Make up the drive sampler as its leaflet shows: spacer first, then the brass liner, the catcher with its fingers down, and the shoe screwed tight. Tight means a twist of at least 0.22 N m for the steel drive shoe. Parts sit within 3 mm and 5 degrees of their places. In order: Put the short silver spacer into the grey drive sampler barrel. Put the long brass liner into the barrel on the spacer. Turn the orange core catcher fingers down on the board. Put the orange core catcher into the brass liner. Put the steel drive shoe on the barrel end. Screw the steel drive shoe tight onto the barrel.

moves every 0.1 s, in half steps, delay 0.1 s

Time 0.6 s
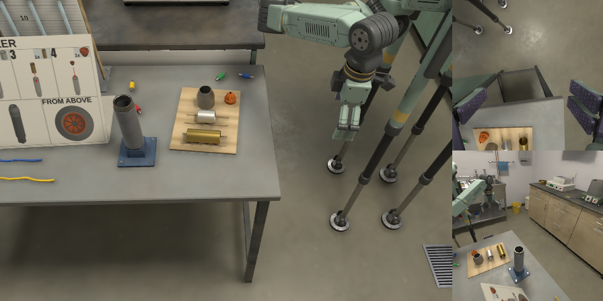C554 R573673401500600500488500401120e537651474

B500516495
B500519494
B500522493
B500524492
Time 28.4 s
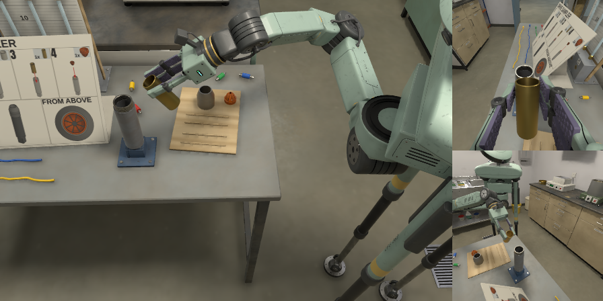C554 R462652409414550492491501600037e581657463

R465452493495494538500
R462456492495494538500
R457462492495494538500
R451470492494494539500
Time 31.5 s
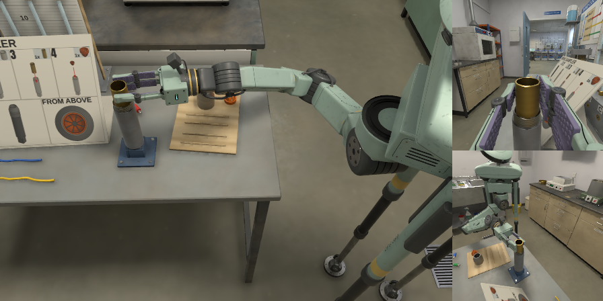C554 R443656406402498482482500598037e573701456

hold
hold
hold
R500498500500500500520
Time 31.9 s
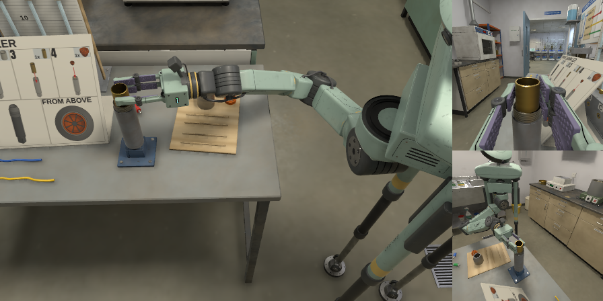C554 R444658406402499482482500598037e573702455

hold
R499500498
hold
hold
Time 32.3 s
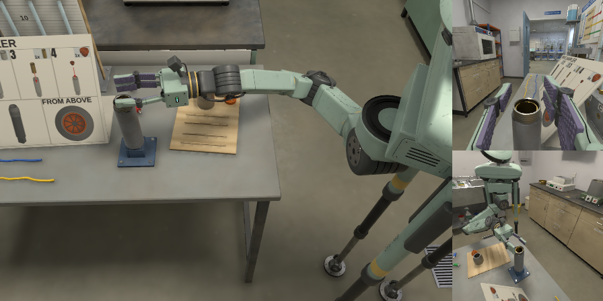C554 R443657406402499482482500598056e573702456

hold
R509500508500500494500e513474512
R522498520503500485500
R538500533505500475500
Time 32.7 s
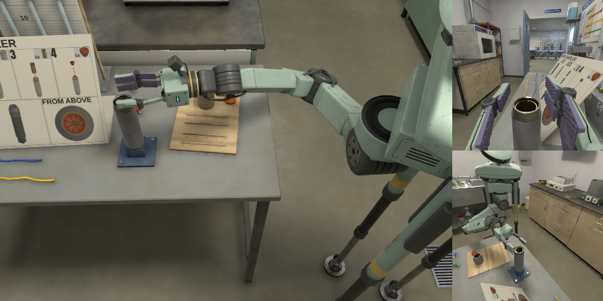C554 R445658407402501482482500598057e574701456

R550510541507500465500
R558522548509500461500
R561530551508500460500e577392514
R560534549508500460500e566408504
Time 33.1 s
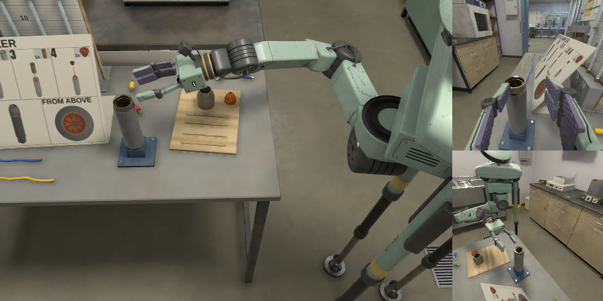C554 R455660415405525483482500598057e587681463

R560538546508500457500
R559538542508498457500
R559538545508498457500
R559538545508500460500
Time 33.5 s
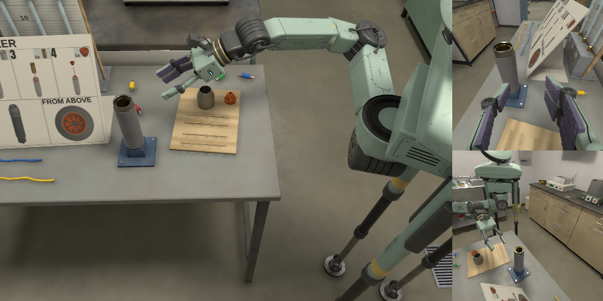C554 R468668425417553485482500598057e599665463

R556540545509500458500
R554542543509500458500
R554544543508500457500
R554546543506500458500
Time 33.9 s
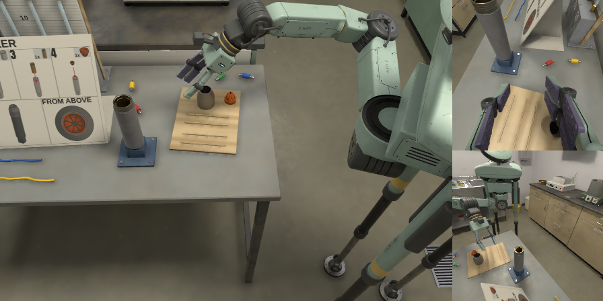C554 R480676434436576488482500598057e604656461

R552546543508500460500
R552546543509500458500
R553546542509500458500
R553544542509500458500
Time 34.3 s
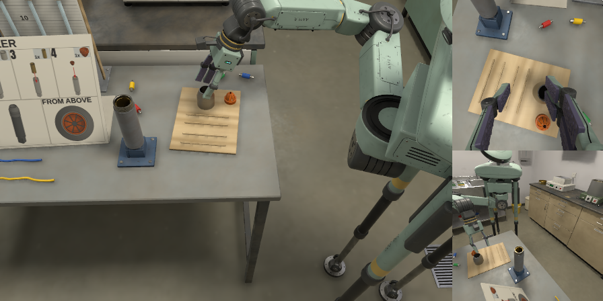C554 R491686442460592492482500598057e603649460

R554544543509500458500
R550540544508500460500
R546534542507500465500
R535524533505500472500
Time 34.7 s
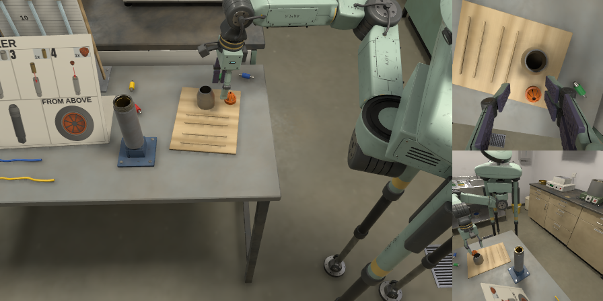C554 R502695451488599497482501598057e600644459

R524516522505500481500
R513508512504500489500
R505504506
hold
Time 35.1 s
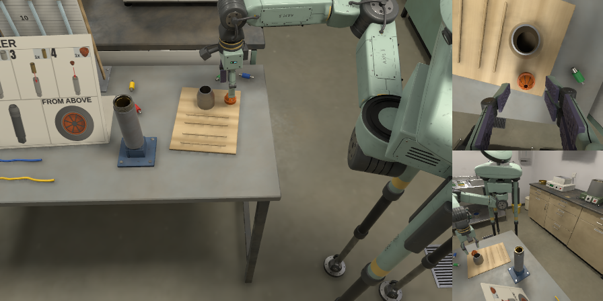C554 R507697455500600500482500598057e597641459

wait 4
R499500498
R499502498
hold
hold
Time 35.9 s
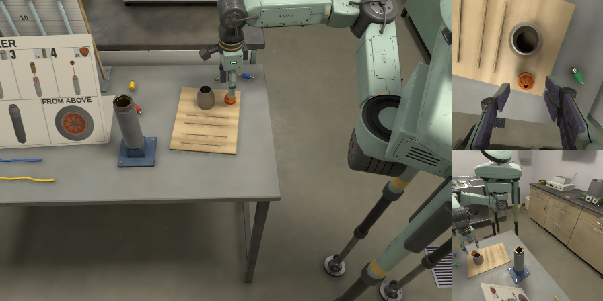C554 R507698455500600500482500598057e597641459

hold
R499518498
R500538497
R499548496
R500540497
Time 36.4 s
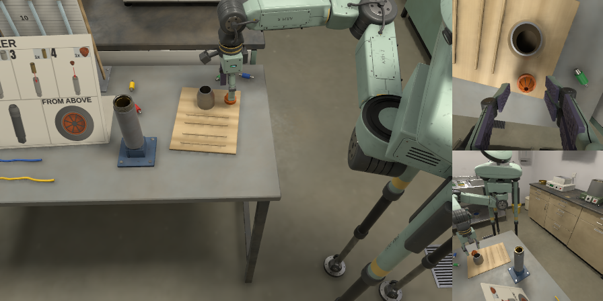C554 R507702455500600500482500598057e597643460

R500530497
R500520497
R500510500
hold
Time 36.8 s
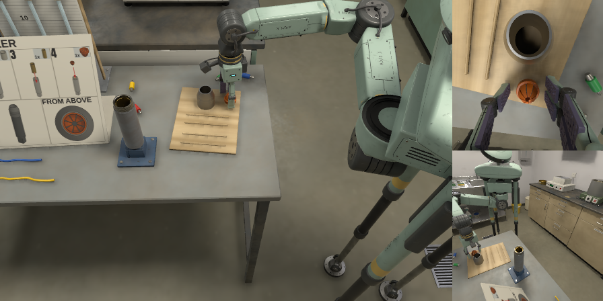C554 R507708454500600500482500598057e597646460

hold
R500500500500500500472
hold
hold
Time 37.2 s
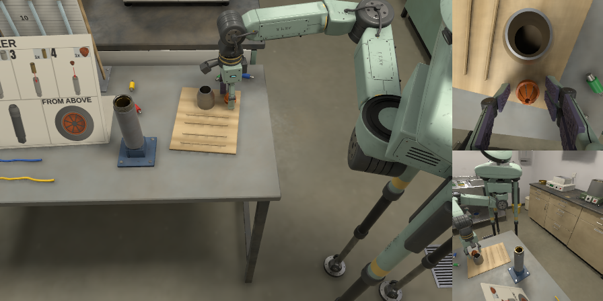C554 R507709454500600500482500598055e597646461

hold
hold
hold
hold
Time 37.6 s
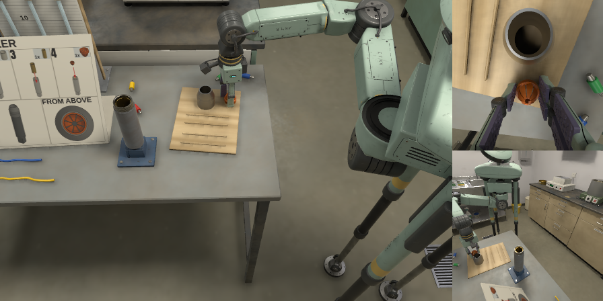C554 R507709454500600500482500598037e597646461

hold
R500498500500500500490
R500482500
R502468499
R502468499
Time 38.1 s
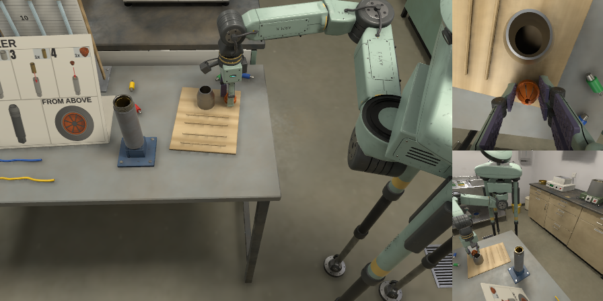C554 R507708454500600500482500598036e597646460

R500478500
R500490500
R500496500
hold
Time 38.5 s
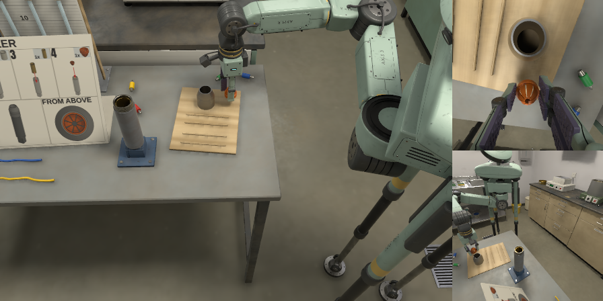C554 R507703454500600500482500598036e597643460

hold
R498494504499500508500
R496488508497500518500
R498488510493500529500
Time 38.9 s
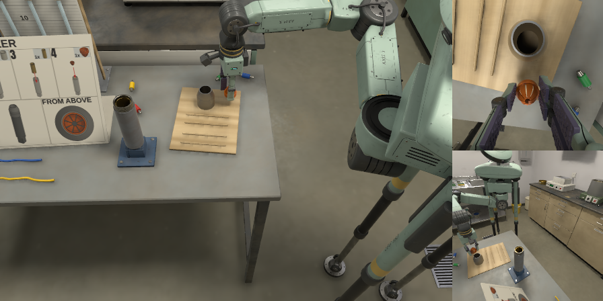C554 R506702455496600500482500598036e598644460

R495494509493500535500
R493496511491500539500
R492500509491500539500
R494504508492500538500
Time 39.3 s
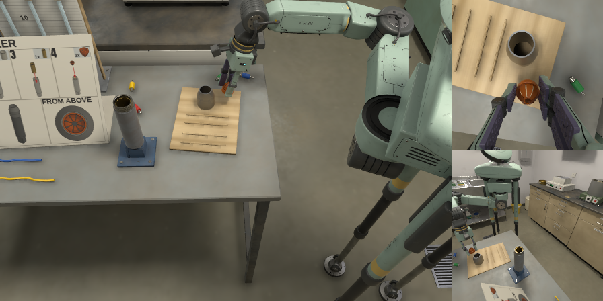C554 R505700457472596494482500598036e611652459

R495506507492500538500
R495506504492500538500
R496508501492500538500
R496510498492502538500
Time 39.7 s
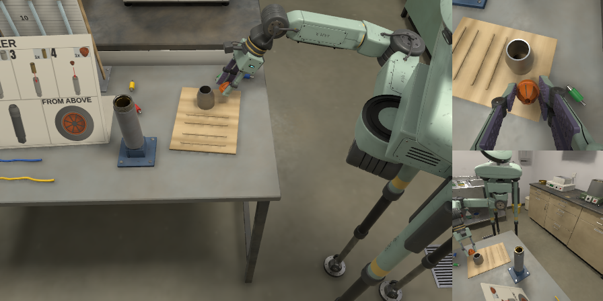C554 R504701458447584490482500598036e623666456

R497510500492502538500
R499508498491500539500
R497508497492500538500
R497510497492500538500
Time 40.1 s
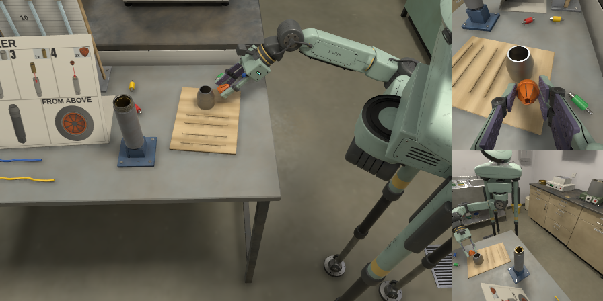C554 R504703458426566486482501598036e633685449

R497510497492500538500
R497506497493500535500
R499506496494500531500
R499508496495500525500
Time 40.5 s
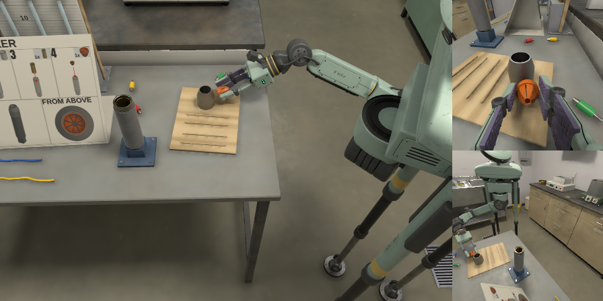C554 R503705457412544484482500598036e638705439

R499508496495500519500
R500506497497500513500
R500504497499500508521
hold
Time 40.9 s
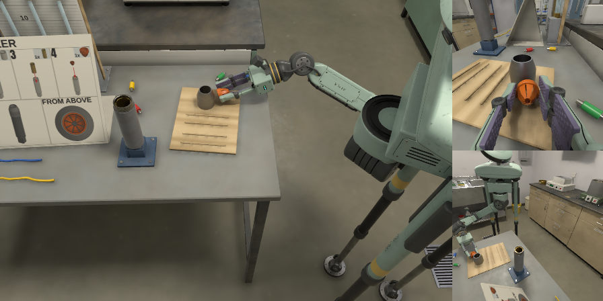C554 R503706456407532483482500598036e637717431

hold
hold
hold
hold
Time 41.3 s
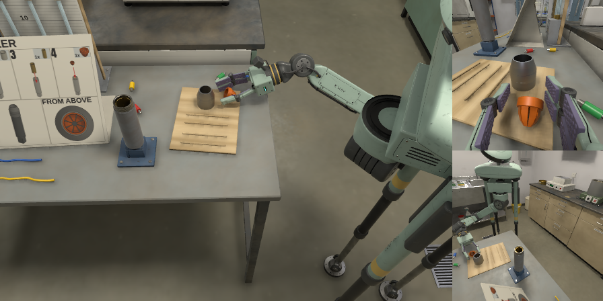C554 R503706456406531483482500598057e637718430

hold
hold
hold
R507494502502502490500
R515488503503502479500
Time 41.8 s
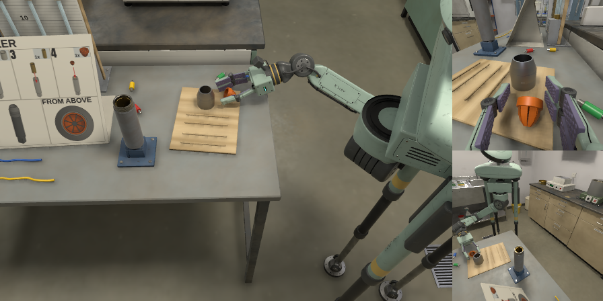C554 R503706456406531483482500598057e637718430

R518484503506502469500e516422547
R517486504506504464500e508408553
R513486503506504461500
R513484503508504460500
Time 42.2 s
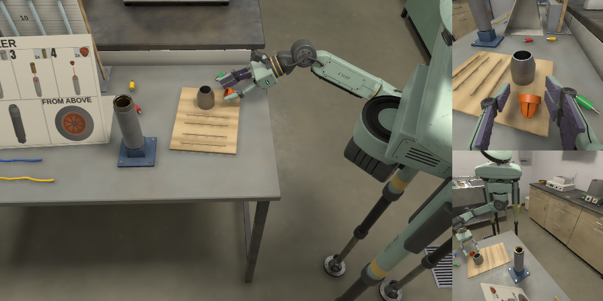C554 R506704457414549486484500599057e640703438

R511486504506504461500
R508486504506504461500
R505484503506504461500
R503482503505504459500
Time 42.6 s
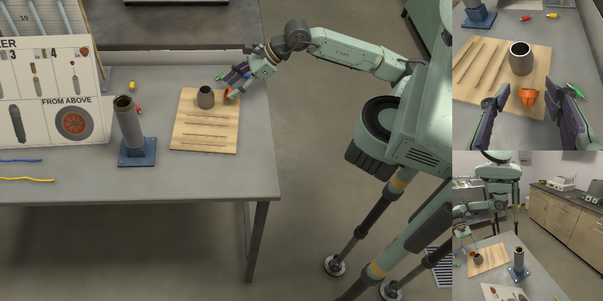C554 R509701457432572491487500599057e636681448

R503482503505506459500
R498484501503506461500
R497484500503504461500
R493484501505504459500
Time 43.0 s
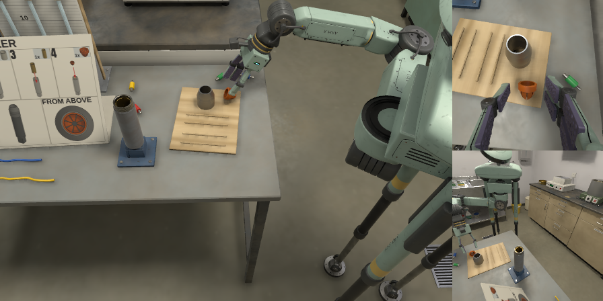C554 R509697458455589496491500600057e625660455

R490488501504504458500
R486494499503504461500
R483498499503504463500
R485500497503504469500
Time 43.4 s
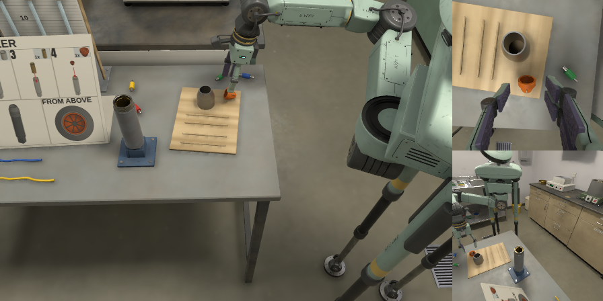C554 R507695458482598498494501600057e608645458

R487502497502502477500
R489504499501500486500
hold
hold
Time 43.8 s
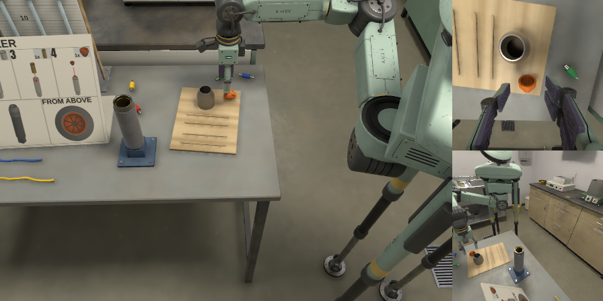C554 R504695458500600500496500600057e595639459

hold
hold
R500520500
R502538499
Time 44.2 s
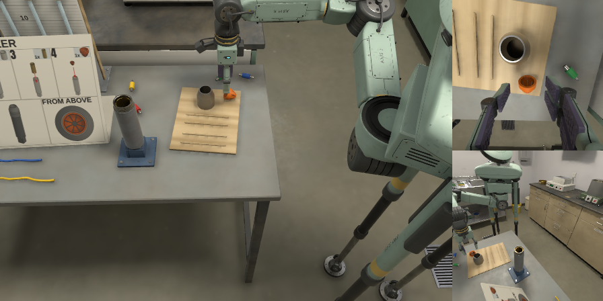C554 R504695458500600500496500600057e594639459

R502546499
R500540500500498500500
R501532502
R498520501
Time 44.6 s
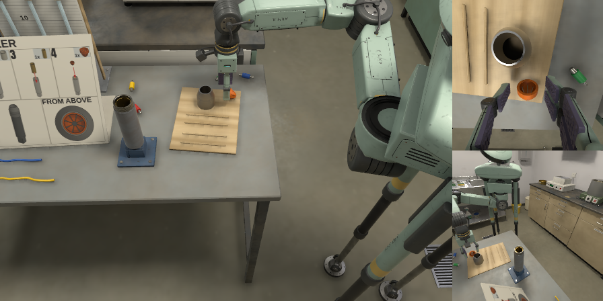C554 R504703458500600500495500600057e594643460

R500510500
R500504500
hold
R500500500500500500472
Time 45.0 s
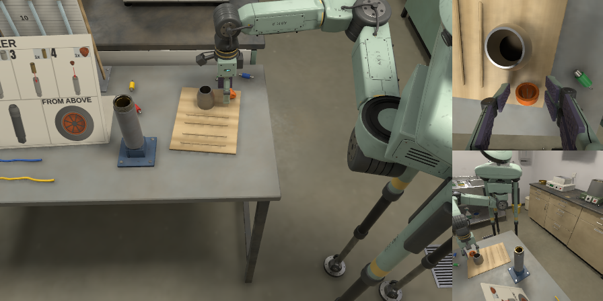C554 R504706458500600500495500600057e594644460

hold
hold
hold
hold
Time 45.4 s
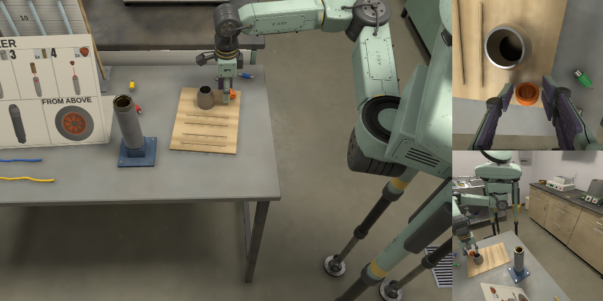C554 R504706458500600500495500600043e594644460

hold
hold
hold
R500494500500500500490
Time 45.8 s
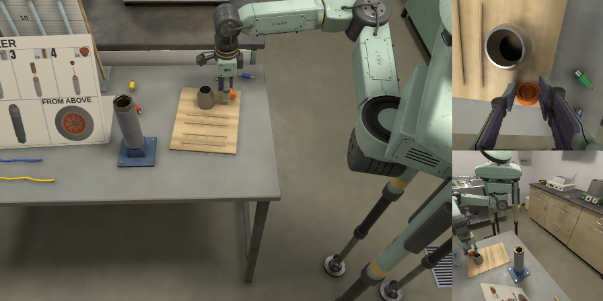C554 R504706458500600500495500600036e594644460

R500470500
R501444502
R501438502
R503454500
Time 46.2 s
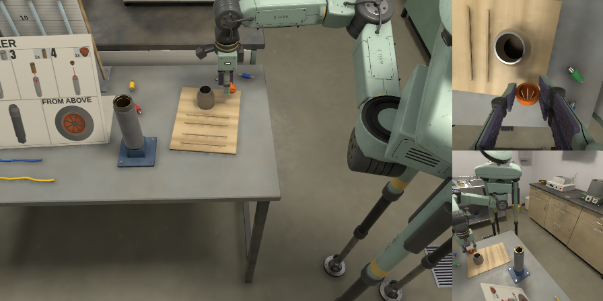C554 R504698458500600500495500600036e594642459

R500476500
hold
R500500500
hold
R497498497501500502500
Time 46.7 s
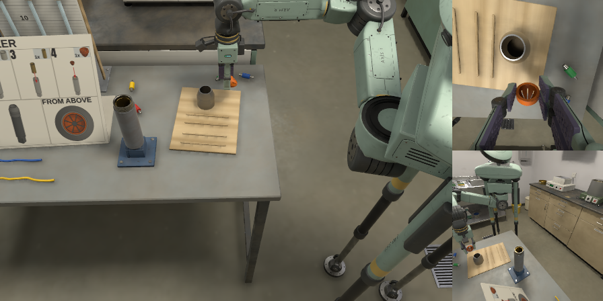C554 R504694458500600500495500600036e594639458

R484486484501498510500
R467472470500496518500
R450456459496494527500
R436446449494492534500
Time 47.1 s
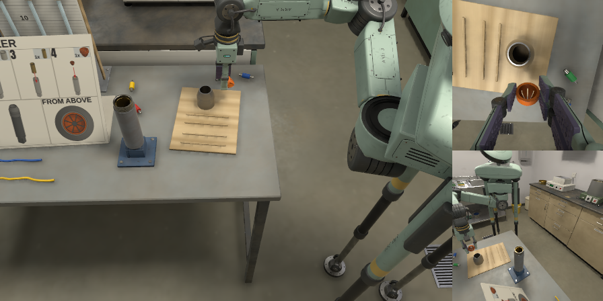C554 R501691455494600500493499600036e595638458

R432442447496492535500
R432440447495492538500
R433438449495492538500
R435436448494490539500
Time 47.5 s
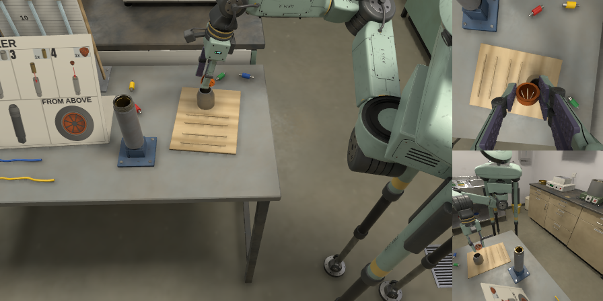C554 R487679444470595496488500599036e593639459

R434438446492490538500
R432440447492492538500
R434442446492492538500
R434442443491492539500
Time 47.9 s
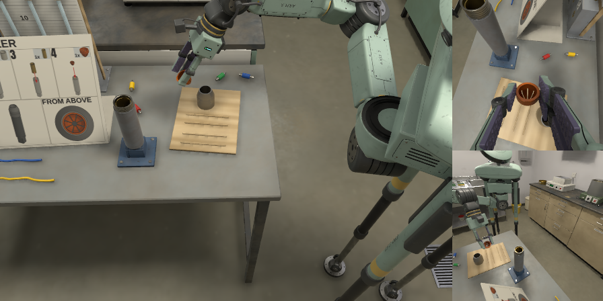C554 R474667434447584490482500598036e590642460

R434446443491492536500
R429448440491490536500
R428456436490490537500
R431466433488492536500
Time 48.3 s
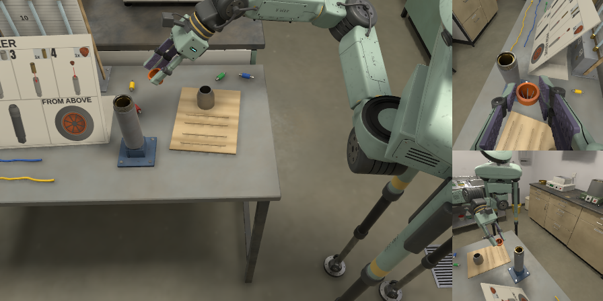C554 R459655421428567482475500597036e584645460

R439482439490494532500
R449498449491494526500
R465506461493496519500
R479508476497498513500
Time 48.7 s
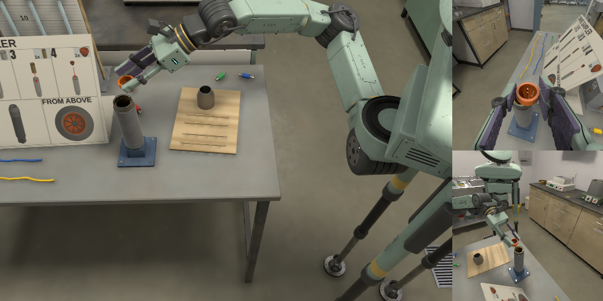C554 R446650409416547473470501595036e575651461

hold
R497502497
hold
hold
R500514500
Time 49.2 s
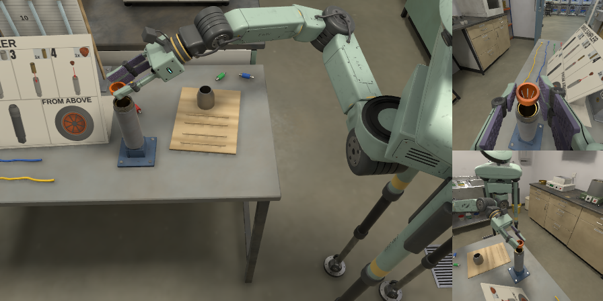C554 R443651406414542472469500595036e573653461

R500526500502500499500
R500528500
R501520502502500499518
hold
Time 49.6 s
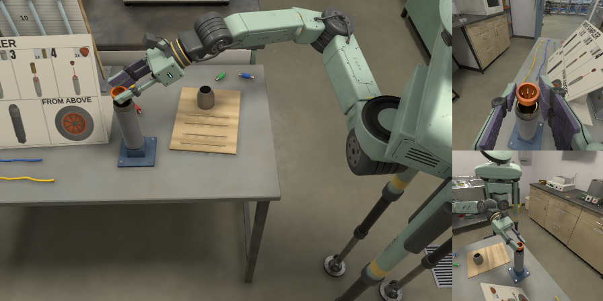C554 R443655405414543472469499595036e573654461

R500502500
hold
hold
hold
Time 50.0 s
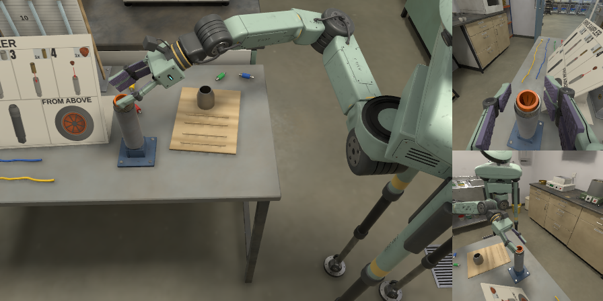C554 R443656406414543472469499595054e574655461

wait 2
R515500518502500490520
R534502537506500479500
R551510554508500469500
R557524559512500464500
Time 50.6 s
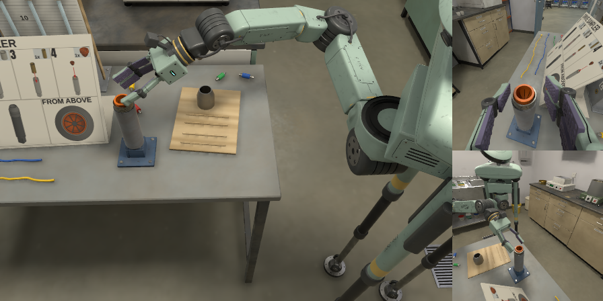C554 R447656409417550474469499595060e576653461

R558534563512500461500
R557540562513500460500
R559546560513500460500
R556550555513500460500
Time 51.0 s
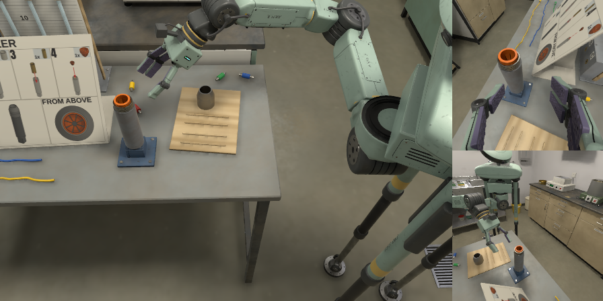C554 R459663422433571479469500595074e582647461

R558556556513500460500
R553558554513500460500
R552558553513500460500
R552558553513500460500
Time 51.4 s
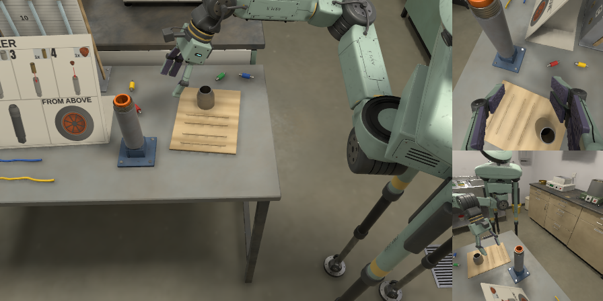C554 R471674433455588486469500595074e583643460

R552558553513500460500
R552558553513500460500
R548550551513500463500
R542540543511500470500
